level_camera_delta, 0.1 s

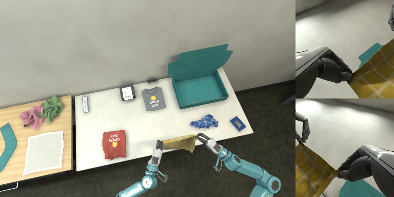R 249 1036 223, -60 53 59, -38 -85 38, 0, tips 14 39 125, 22 50 126, 3 48 126. L 24 1035 192, 20 53 83, -13 85 -51, 0, tips 15 -39 126, 21 -49 125, 4 -48 126. Base. Camera 1344, -5 90 42, 100 5 0

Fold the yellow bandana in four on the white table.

R499502503t502513496i499493497m501495497 L499502503500500500501t501488496i499506498m500503499 B503500500
